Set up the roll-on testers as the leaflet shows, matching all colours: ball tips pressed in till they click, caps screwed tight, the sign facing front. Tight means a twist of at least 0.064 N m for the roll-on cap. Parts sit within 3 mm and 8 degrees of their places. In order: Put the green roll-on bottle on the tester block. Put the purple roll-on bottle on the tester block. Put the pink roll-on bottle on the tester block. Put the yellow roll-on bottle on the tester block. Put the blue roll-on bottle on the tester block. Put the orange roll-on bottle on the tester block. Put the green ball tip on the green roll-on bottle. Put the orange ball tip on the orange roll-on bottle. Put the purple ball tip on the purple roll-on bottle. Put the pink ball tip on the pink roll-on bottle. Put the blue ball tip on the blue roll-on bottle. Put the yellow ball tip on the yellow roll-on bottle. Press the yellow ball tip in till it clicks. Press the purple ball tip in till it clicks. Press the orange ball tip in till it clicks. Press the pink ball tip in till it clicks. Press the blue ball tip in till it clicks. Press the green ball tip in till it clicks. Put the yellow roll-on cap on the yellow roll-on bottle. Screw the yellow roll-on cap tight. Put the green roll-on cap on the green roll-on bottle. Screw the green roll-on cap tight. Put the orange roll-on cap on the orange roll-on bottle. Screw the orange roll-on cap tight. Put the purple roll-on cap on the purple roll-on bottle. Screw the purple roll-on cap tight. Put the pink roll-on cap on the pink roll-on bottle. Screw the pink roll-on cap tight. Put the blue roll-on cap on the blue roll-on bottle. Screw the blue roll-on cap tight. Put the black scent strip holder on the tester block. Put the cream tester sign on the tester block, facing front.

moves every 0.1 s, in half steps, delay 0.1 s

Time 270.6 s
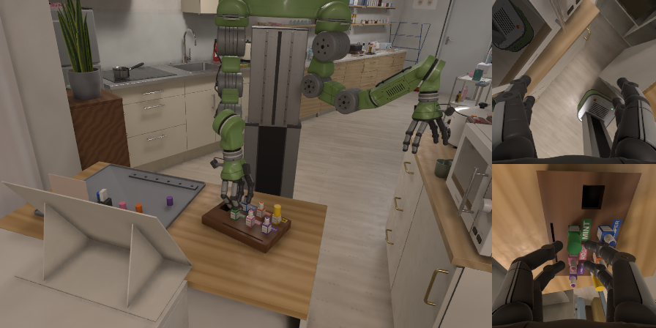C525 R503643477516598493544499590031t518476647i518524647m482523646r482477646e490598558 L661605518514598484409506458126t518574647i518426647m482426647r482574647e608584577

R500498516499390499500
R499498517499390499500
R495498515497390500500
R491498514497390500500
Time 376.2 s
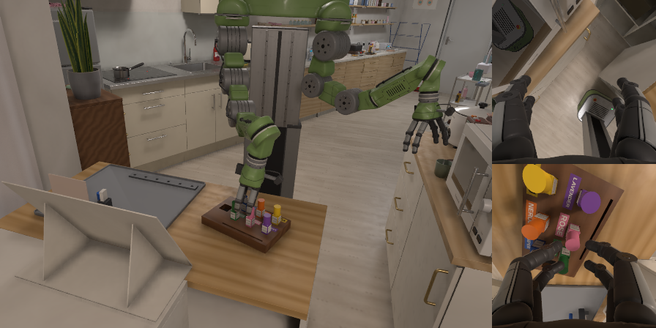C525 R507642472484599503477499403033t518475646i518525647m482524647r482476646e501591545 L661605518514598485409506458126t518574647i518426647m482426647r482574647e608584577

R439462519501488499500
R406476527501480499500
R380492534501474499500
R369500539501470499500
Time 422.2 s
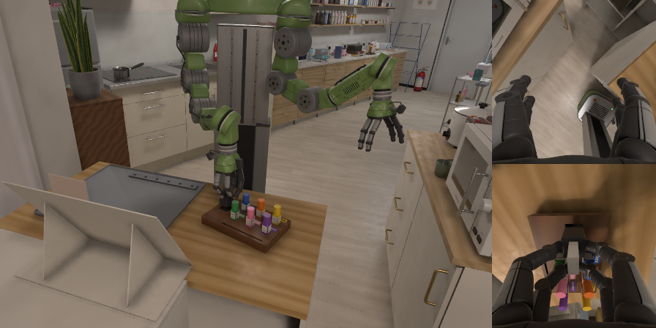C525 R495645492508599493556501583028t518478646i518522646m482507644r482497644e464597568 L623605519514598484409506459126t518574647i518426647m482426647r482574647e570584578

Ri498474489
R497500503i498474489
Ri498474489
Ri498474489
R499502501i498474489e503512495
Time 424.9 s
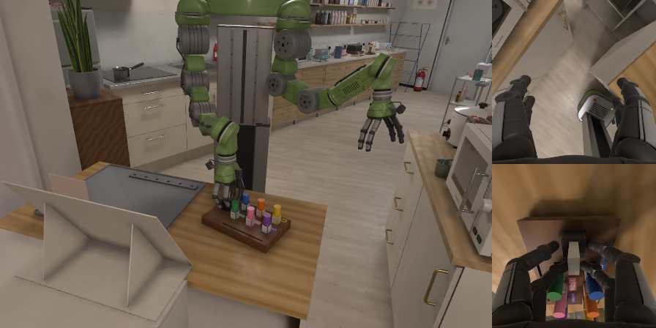C525 R494654492508599494556500583047t518468647i518531647m482520646r482483646e464600568 L623605519514598484409506459126t518574647i518426647m482426647r482574647e570585578

Ri500498500m500505500
hold
R497492503
R497480503
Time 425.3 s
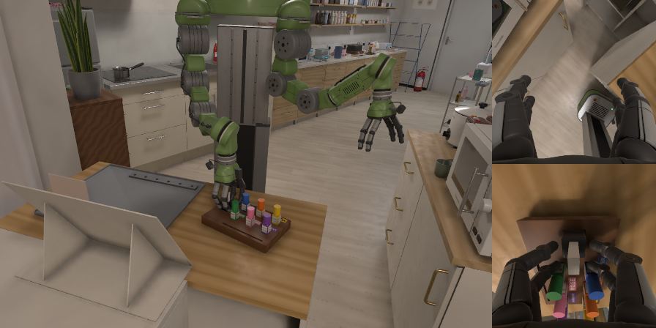C525 R494653492508599494556500583046t518469647i518532647m482530646r482470647e464600568 L623605519514598484409506459126t518574647i518426647m482426647r482574647e570585578

R500460503
R500434503
R491414502
R477404502
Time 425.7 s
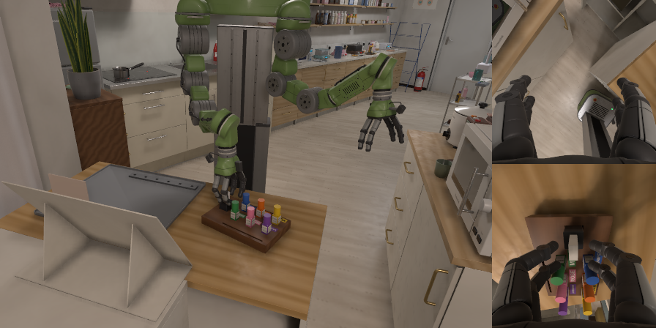C525 R494645492508599494556501583046t518469647i518531647m482531646r482470647e464598567 L623605519514598484409506459126t518574647i518426647m482426647r482574647e570585578

R452414503500498500500
R419434505501494499500
R391458504501494499500
R374482503501494499500
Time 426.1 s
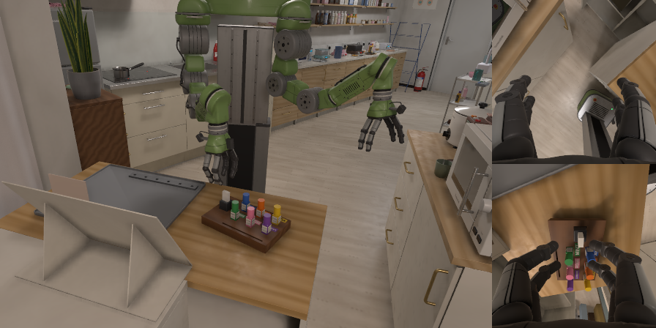C525 R484627492509599493554501584046t518469647i518531647m482531646r482470647e460591567 L623605519514598484409506459126t518574647i518426647m482426647r482574647e570585578

R368496505501492499500
R368500505500492500500
R368500505500492500500
R368500505500492500500
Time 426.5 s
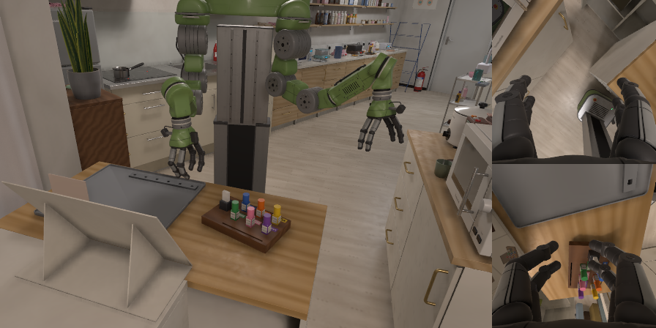C525 R457625493511599494550500587046t518469647i518531647m482531646r482470647e450589569 L623605519514598484409506459126t518574647i518426647m482426647r482574647e570585578

R368498505500494500500
R367500504500494500500
R368500505499492499500
R368500505497492500500
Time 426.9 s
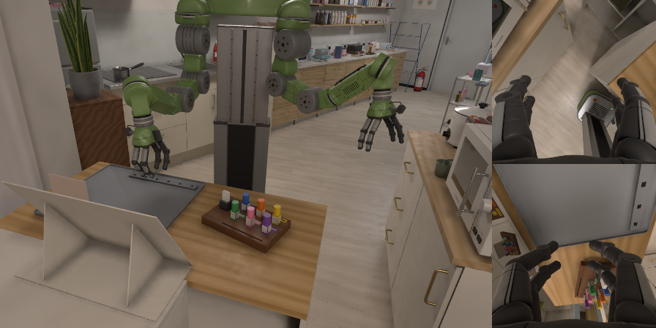C525 R428625493513599494545499589046t518469647i518531647m482531646r482470647e440586568 L623605520514598484409506459126t518574647i518426647m482426647r482574647e570585578

R368498505499494501500
R369498504499494501500
R369498504497492500500
R369498504497492500500
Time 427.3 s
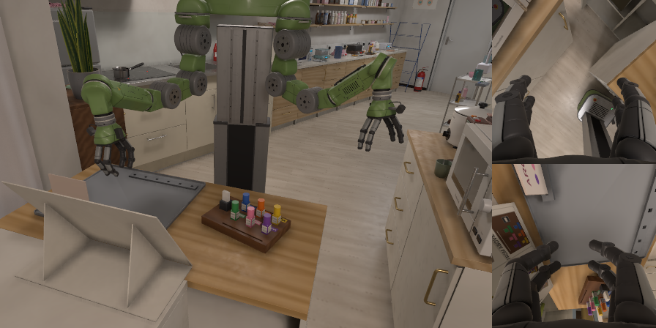C525 R400625494515599495540499592046t518469647i518531647m482531646r482470647e427581563 L623605520514598484409506459126t518574647i518426647m482426647r482574647e570585578

R371498505499494501500
R371498505499494501500
R381498505497494500500
R396498504497494500500
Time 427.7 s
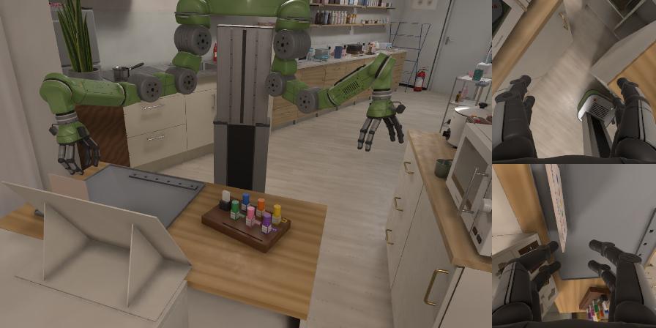C525 R371625494517599495534499594046t518469647i518531647m482531646r482470647e410572557 L623605519514598484409506459126t518574647i518426647m482426647r482574647e570585578

R425504503
R462512502
R489514499
R500508500
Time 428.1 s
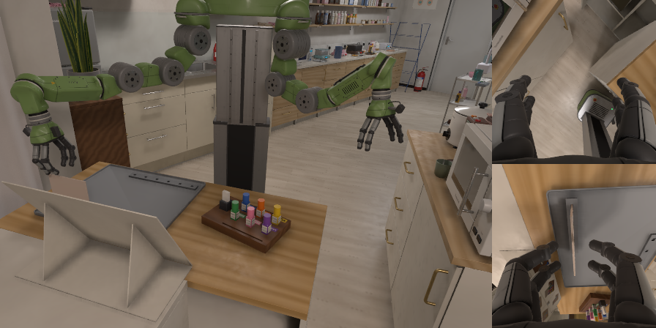C525 R354627495518598495532499595046t518469647i518531647m482531646r482470647e398564553 L622605519514598484409506459126t518574647i518426647m482426647r482574647e570585578

hold
hold
hold
hold
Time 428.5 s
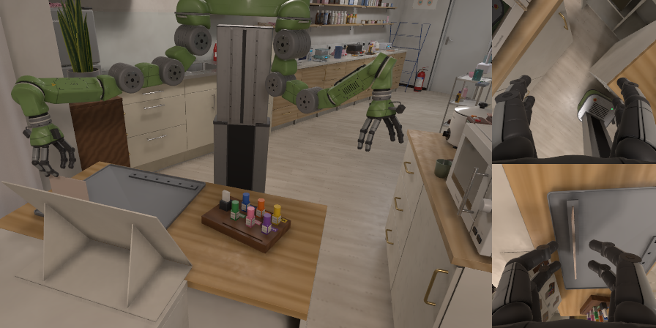C525 R354628495517598495532500595046t518469647i518531647m482531646r482470647e398565553 L623605520514598484409506459126t518574647i518426647m482426647r482574647e570585578

hold
R505498503
hold
R504498502500498500500
hold
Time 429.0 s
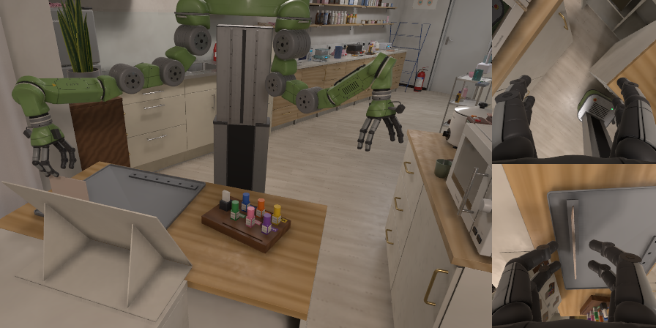C525 R354628495517598494532500595046t518469647i518531647m482531646r482470647e398565554 L623605519514598484409506459126t518574647i518426647m482426647r482574647e570585578

hold
R503508503t500503500i500497500m500498501r500503500
R504518502499498501500t500505500i500495500m500496501r500505500
R506528500t500505500i500495500m500495500r500505500
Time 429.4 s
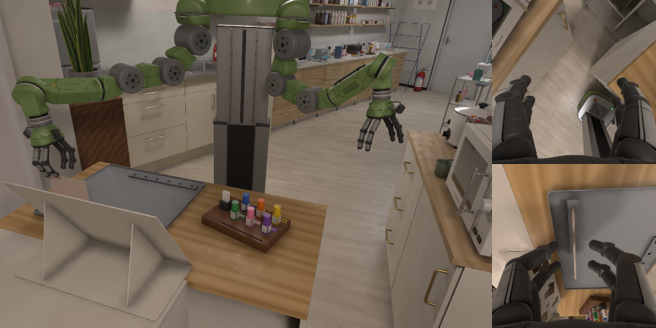C525 R354629495517598495531500595045t518470647i518531647m482531646r482470647e398565553 L623605519514598484409506459126t518574647i518426647m482426647r482574647e570585578

R504534502t500505500i500495500m500494500r500505500
R501530501t500502499i500497499m500496499r500503499
R501522501t500508498i500488497m500488497r500512497
Rt500502499i500497499m500497499r500503499
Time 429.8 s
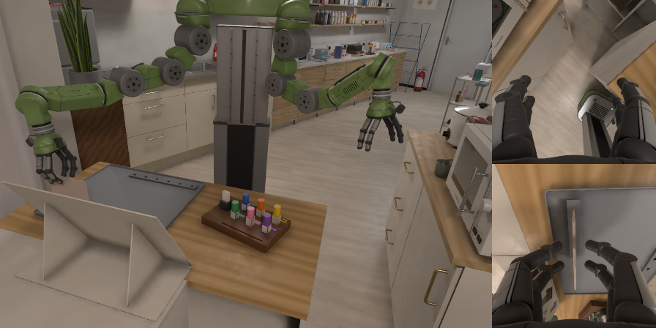C525 R355636494517598494530500595033t518476646i518525647m482525647r482476647e398568553 L623605519514598484409506459126t518574647i518426647m482426647r482574647e570585578

R503500503t500507498i500490497m500490497r500510497
R503498503t500497502i500504502m500504502r500495502
Rt500497502r500495502
Rt500499502i500502502m500502502r500498502
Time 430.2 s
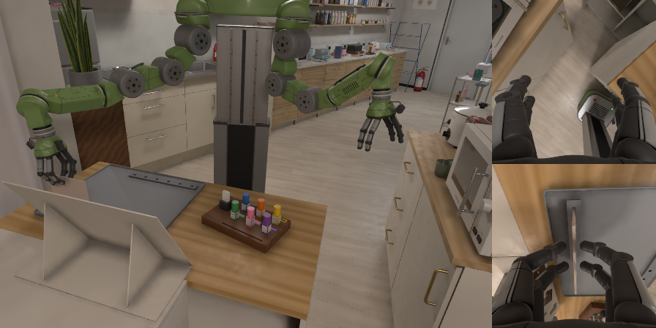C525 R355637494516598494530500595020t518481645i518517645m482517645r482483644e398569553 L623605520514598484409506459126t518574647i518426647m482426647r482574647e570585578

Rt500505500i500496500m500496500r500504500
Ri500495500m500495500r500505500
Rt500506500i500495500m500495500r500505500
Rt500505500i500495500m500495500r500504500
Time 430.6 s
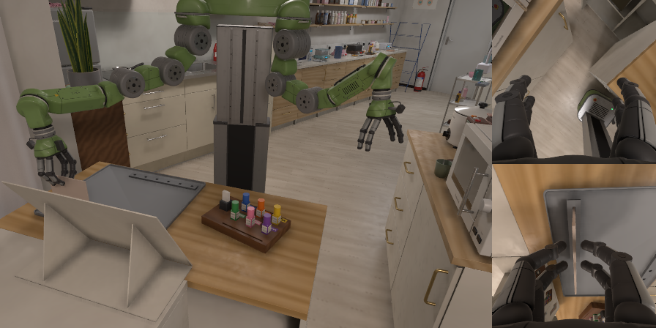C525 R355637494516598494530500595019t518482647i518518646m482518646r482482646e398569553 L623605519514598484409506459126t518574647i518426647m482426647r482574647e570585578

Rt500505500i500495500m500495500r500505500
Rt500505500i500495500m500495500r500505500
Rt500505500i500495500m500495500r500504500
Rt500505500i500495500m500495500r500505500
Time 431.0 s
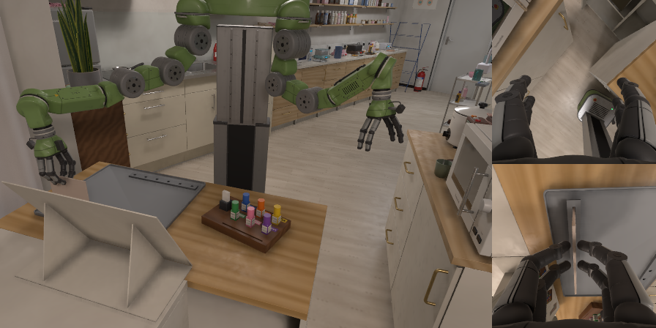C525 R355637494516598494530500595008t518489647i518512647m482512647r482487646e398569553 L623605520514598484409506459126t518574647i518426647m482426647r482574647e570585578

Rt500505500i500495500m500495500r500505500
Rt500501500i500497500m500495500r500505500
Rt500502499i500498499m500498499r500501499
Rt500508496i500489495m500490495r500509496
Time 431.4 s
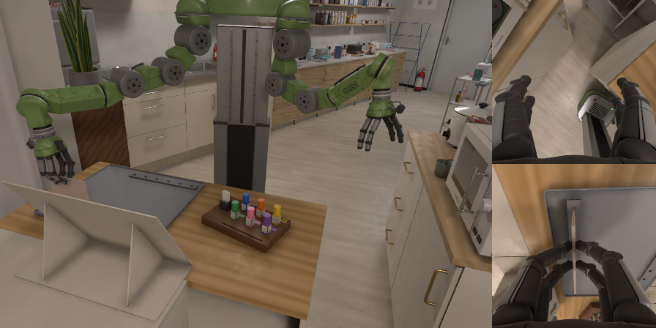C525 R355637494516598494530501595001t518492647i518509647m482509648r482491647e398569553 L623605520514598484409506459126t518574647i518426647m482426647r482574647e570585578

R501496501t500514493i500481490m500482490r500517491
R501492501t500517491i500477487m500477487r500523488
R500484503m500478488
R503480503
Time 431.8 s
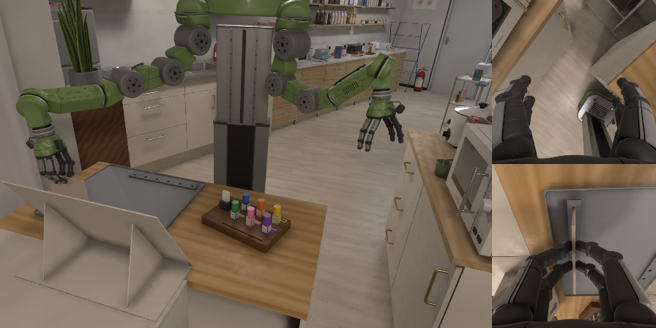C525 R355637494517598494530500595000t518493646i518508646m482507646r482493646e398569553 L622605519514598484409506459126t518574647i518426647m482426647r482574647e570585578

R504470502
R505462503
R505464503
R505476503
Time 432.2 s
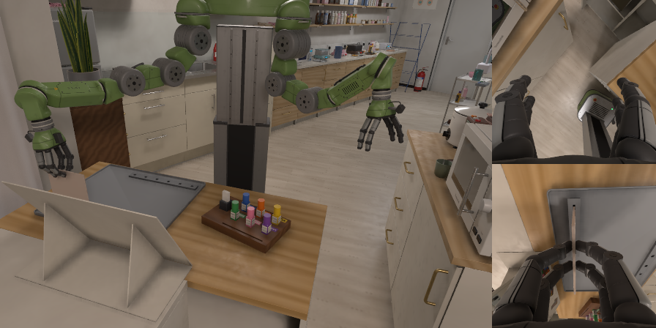C525 R355630494516599494530501595000t518493646i518508646m482507646r482493646e399567554 L623605520514598484409506459126t518574647i518426647m482426647r482574647e570585578

R504488502
hold
hold
R504486502e500484497 Le501502499
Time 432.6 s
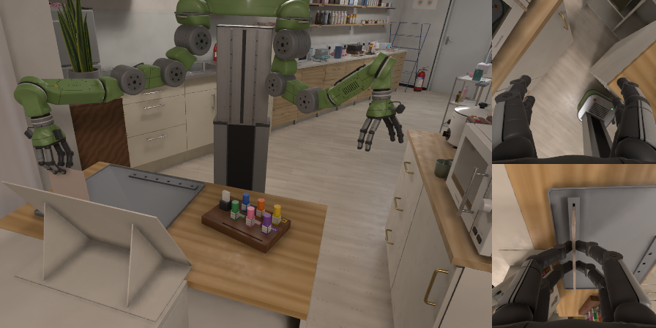C525 R356628494516598494530501595000t518493646i518508646m482507646r482493646e399566554 L623605519514598484409506459126t518574647i518426647m482426647r482574647e570585578

R511474501
R541472495500502500500
R574480490500504500500
R604486482499506499500
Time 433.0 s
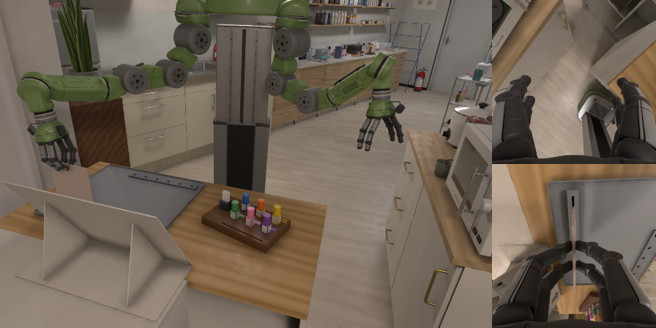C525 R361624493516598494531501595000t518493646i518508646m482507646r482493646e402565554 L622605520514598484409507459126t518574647i518426647m482426647r482574647e570585578

R622494477500506497500
R629498476500506497500
R629498476500508497500
R629498476500508497500
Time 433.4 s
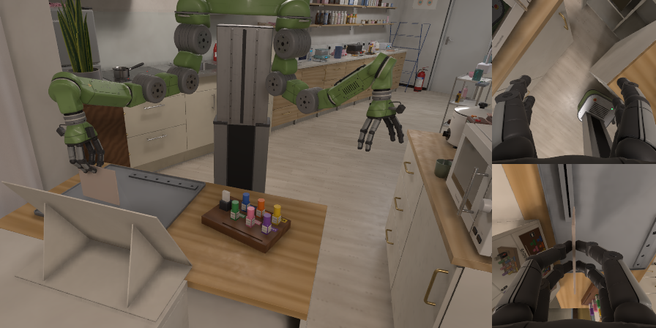C525 R387623488516598492536501593000t518493646i518508646m482507646r482493646e416574556 L623605519514598485409506459126t518574647i518426647m482426647r482574647e570585578

R629498476500506497500
R630498475499506496500
R629498476499508496500
R627500477499508496500
